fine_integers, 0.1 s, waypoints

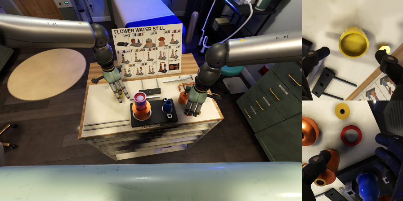R 453 -214 948, 0 0 -100, -95 32 0, 69, tips 0 -44 145, 23 42 146, 0 43 146, -23 42 146. L 575 188 953, 0 0 -100, 83 55 0, 71, tips 0 45 144, 23 -102 130, 0 -43 145, -23 -99 132. Base. Head -1 57. Camera 126 -1 1516, 54 -1 -84, -1 -100 0
45344,-21443,94820,-18270,25546,10,6882,0,-4354,14464,2303,4189,14591,0,4298,14643,-2303,4226,14619,57496,18759,95287,-14867,-27673,42,7052,0,4509,14390,2303,-10185,12952,0,-4313,14525,-2303,-9900,13235,0,0,0,-147,9989

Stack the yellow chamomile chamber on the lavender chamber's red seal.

45316,-21453,94812,-18287,25611,47,6890,0,-4390,14464,2303,4222,14593,0,4265,14642,-2303,4326,14719,57478,18726,95317,-14946,-27611,7,6924,0,4423,14319,2303,-10169,12962,0,-4238,14457,-2303,-10181,12975,90,3,-8,-293,9838
